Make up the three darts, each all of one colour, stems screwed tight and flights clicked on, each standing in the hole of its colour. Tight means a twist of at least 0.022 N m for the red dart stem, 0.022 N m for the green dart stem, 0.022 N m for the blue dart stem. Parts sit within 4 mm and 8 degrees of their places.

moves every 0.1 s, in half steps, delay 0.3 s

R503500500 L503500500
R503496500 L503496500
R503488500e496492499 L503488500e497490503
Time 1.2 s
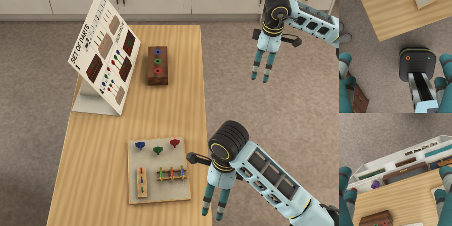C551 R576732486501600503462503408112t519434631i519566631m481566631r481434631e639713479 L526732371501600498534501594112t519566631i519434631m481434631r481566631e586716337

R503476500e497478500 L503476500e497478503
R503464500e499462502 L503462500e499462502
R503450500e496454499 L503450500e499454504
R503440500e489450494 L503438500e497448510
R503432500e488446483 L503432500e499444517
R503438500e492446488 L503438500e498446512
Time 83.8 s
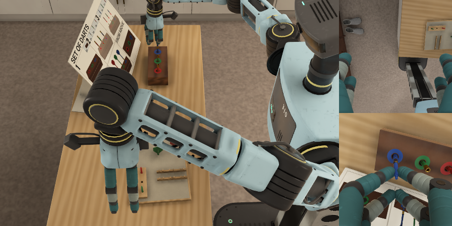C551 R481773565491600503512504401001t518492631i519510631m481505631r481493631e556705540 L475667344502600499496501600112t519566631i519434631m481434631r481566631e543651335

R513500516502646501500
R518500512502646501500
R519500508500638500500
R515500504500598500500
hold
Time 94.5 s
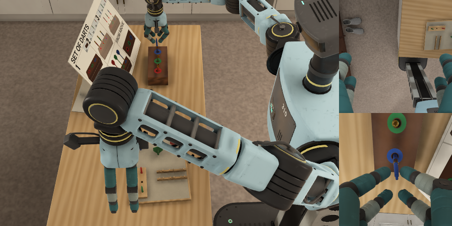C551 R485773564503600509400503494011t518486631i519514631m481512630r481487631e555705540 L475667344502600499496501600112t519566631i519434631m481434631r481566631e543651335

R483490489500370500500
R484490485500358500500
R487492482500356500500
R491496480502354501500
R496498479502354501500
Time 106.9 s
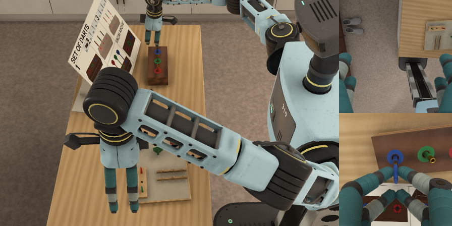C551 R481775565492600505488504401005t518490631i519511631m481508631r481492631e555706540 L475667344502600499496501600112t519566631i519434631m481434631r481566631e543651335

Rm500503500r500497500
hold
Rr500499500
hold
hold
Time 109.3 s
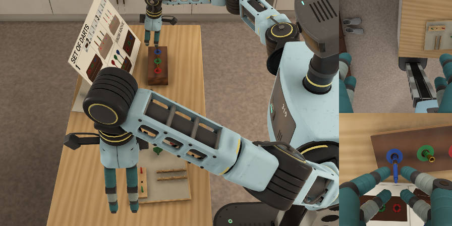C551 R481775565492600505488504401011t518487631i519514631m481514631r481487631e555706540 L475667344502600499496501600112t519566631i519434631m481434631r481566631e543651335

Rm500495500r500504500
R503498500r500504500
R504498501t500505498i500493497m500496498r500503498
Rt500507498i500491497m500494497r500505497
Rr500505497
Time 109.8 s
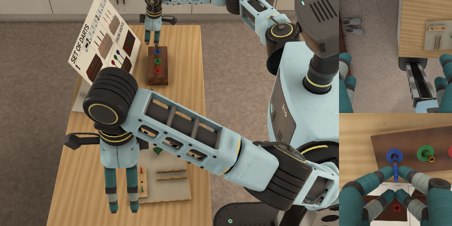C551 R481775565492600505488504401004t519490632i519510632m481507631r481492631e555706540 L475667344502600499496501600112t519566631i519434631m481434631r481566631e543651335

hold
hold
R503504500500506500500t500507497i500489495m500492496r500508496
R503508503500516500500t500514493i500478488m500482489r500518490
R505508507500540500500t500521488i500468480m500472481r500528482
R505508509500562500500t499522487i500467478m500471479r500530480
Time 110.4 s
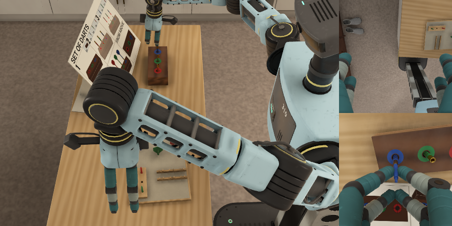C551 R481775565492600505488504401002t519492631i519510632m481505631r481493630e555706540 L475667344502600499496501600112t519566631i519434631m481434631r481566631e543651335

R507506511500578500500i500467477m500471479
R507508511500584500500t500521488
R510508510502586501500
R510508510502586501500
R512508510502588501500e494494501
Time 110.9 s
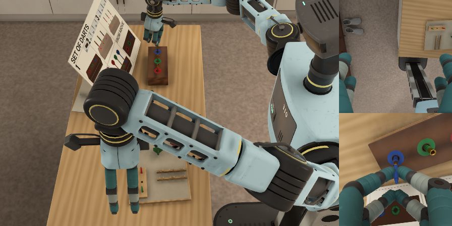C551 R482775566494600507458503409000t518493630i519509631m481504630r481494630e555706540 L475667344502600499496501600112t519566631i519434631m481434631r481566631e543651335

R512508507500584500500
R511508506500560500500
R506508502500532500500
hold
hold
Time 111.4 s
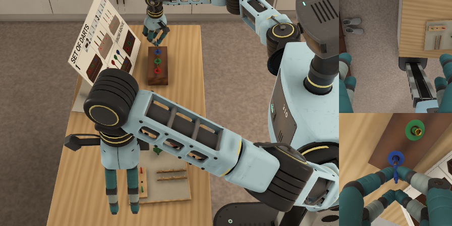C551 R485776565499600509410503457000t518493630i519508631m481504630r481494630e554706540 L475667343502600499496501600112t519566631i519434631m481434631r481566631e543651335

hold
R502502501
R502496501t501516491i500474485m500477485r500523486
Rt500506498i500491496m500492496r500508496
Rt500499500i500501500m500501500r500499500
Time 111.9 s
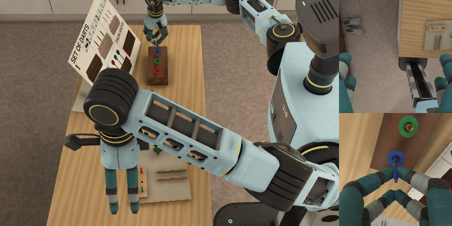C551 R485776565500600509406503465000t518493630i519508631m481504630r481494630e554705540 L475667344502600499496501600112t519566631i519434631m481434631r481566631e543651335

Rt500497500i500503500m500503500r500497500
Rt500495500i500504500m500505500r500495500
R503498497t500494500i500505499m500507500r500495500
Ri500503500r500495501
hold
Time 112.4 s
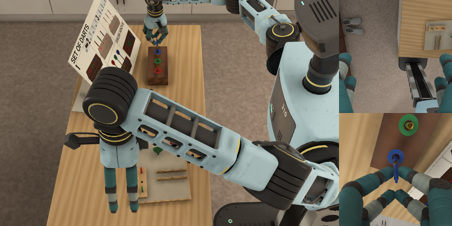C551 R485775565500600509406503465005t518490631i519511631m481507630r481492630e555705540 L475667344502600499496501600112t519566631i519434631m481434631r481566631e543651335

R503494497m500503500
R503482497
R503464497500498500500r500499500
R499448494500482500500
R495440483500460500500
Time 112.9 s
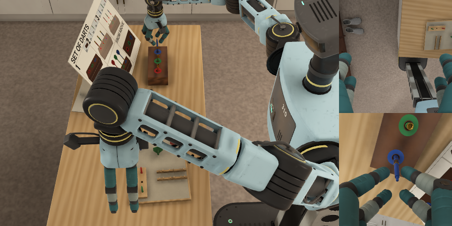C551 R485775565500600509406503465014t518485631i519515631m481513631r481487631e555705540 L475667344502600499496501600112t519566631i519434631m481434631r481566631e543651335

R492452450500436500500
R488470413500418500500
R487490379500410500500
R486504358500406500500
R487512346500406500500
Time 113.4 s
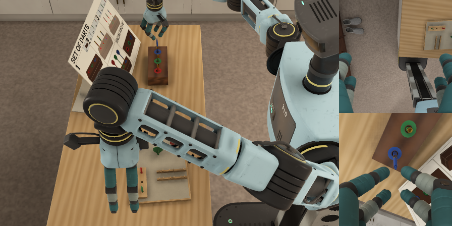C551 R484765561498600509419503442014t518485631i519515631m481515631r481486631e557703541 L475667344502600499496501600112t519566631i519434631m481434631r481566631e543651335

R490516343498408499500
R491516344498408499500
R491516344497408500500
R494516344497408500500
R497514344497408500500e448508476
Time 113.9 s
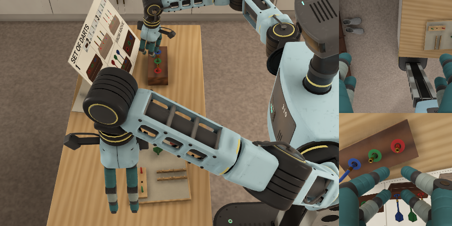C551 R480766534492599507474504403014t518485631i519515631m481515631r481486631e556704540 L475667344502600499496501600112t519566631i519434631m481434631r481566631e543651335

R498514342498408499500e440506470
R501514342498408499500e433510462
R503516343498406499500e425510453
R504516344498406499500
R505516347499406502500
